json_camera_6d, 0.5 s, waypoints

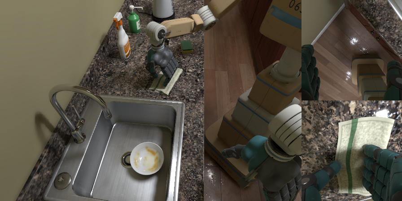R 59 -133 1081, 13 65 74, 89 25 -38, 51, tips 0 -39 180, 43 38 184, 14 38 184, -14 38 184, -43 38 184. L 301 224 582, 8 64 77, -58 -60 56, 156, tips 0 97 180, 43 -93 183, 14 -93 183, -14 -93 183, -43 -93 183. Camera 1650, -8 -64 -77
{"right": {"position": [0.059, -0.133, 1.081], "rotation": [0.439, -0.713, 0.547, 0.888, 0.254, -0.383], "gripper": 0.051, "thumb": [0.000, -0.039, 0.180], "index": [0.043, 0.038, 0.184], "middle": [0.014, 0.038, 0.184], "ring": [-0.014, 0.038, 0.184], "little": [-0.043, 0.038, 0.184]}, "left": {"position": [0.301, 0.224, 0.582], "rotation": [-0.813, 0.488, -0.319, -0.577, -0.597, 0.557], "gripper": 0.156, "thumb": [0.000, 0.097, 0.180], "index": [0.043, -0.093, 0.183], "middle": [0.014, -0.093, 0.183], "ring": [-0.014, -0.093, 0.183], "little": [-0.043, -0.093, 0.183]}}

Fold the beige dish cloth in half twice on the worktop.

{"right": {"position": [0.022, -0.142, 1.095], "rotation": [0.432, -0.716, 0.549, 0.892, 0.247, -0.379], "gripper": 0.055, "thumb": [0.000, -0.043, 0.181], "index": [0.043, 0.038, 0.184], "middle": [0.014, 0.038, 0.184], "ring": [-0.014, 0.038, 0.184], "little": [-0.043, 0.038, 0.184]}, "left": {"position": [0.301, 0.223, 0.582], "rotation": [-0.813, 0.488, -0.319, -0.577, -0.598, 0.556], "gripper": 0.156, "thumb": [0.000, 0.097, 0.180], "index": [0.043, -0.093, 0.183], "middle": [0.014, -0.093, 0.183], "ring": [-0.014, -0.093, 0.183], "little": [-0.043, -0.093, 0.183]}}
